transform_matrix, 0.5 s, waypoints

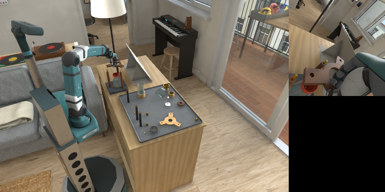R 538 250 269, 8 1 -100, 88 47 8, 10, tips 15 31 124, 21 55 126, 4 57 125. Base. Camera -251 -1056 1094, 51 60 -62, 74 -67 -4
matrix: -0.469 0.879 0.085 0.538 0.883 0.470 0.012 0.250 -0.029 0.080 -0.996 0.269; gripper: 0.010; thumb: 0.015 0.031 0.124; index: 0.021 0.055 0.126; middle: 0.004 0.057 0.125
base: 0.000 0.000 0.000

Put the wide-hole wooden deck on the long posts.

matrix: -0.500 0.862 0.084 0.535 0.865 0.500 0.023 0.273 -0.022 0.084 -0.996 0.244; gripper: 0.000; thumb: 0.017 0.049 0.119; index: 0.020 0.044 0.121; middle: 0.005 0.052 0.123
